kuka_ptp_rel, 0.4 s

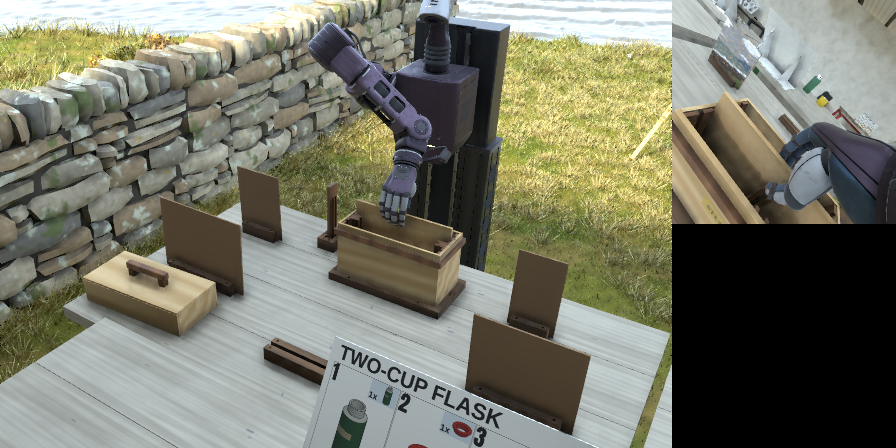R joints 126 0 -120 124 -120 65 -55, 412 97 167, 13 3 -99, 97 18 13, 27, tips 13 19 104, 17 59 105, 3 59 106, -10 59 102, -23 61 92. Torso joints 575. Base. Camera 1614 645 893, -75 -45 -49, -52 86 1

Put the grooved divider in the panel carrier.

PTP_REL {A1 2.01, A2 1.03, A3 1.52, A4 -0.12, A5 2.87, A6 -0.45, A7 -2.25}
GRIP(27.0)
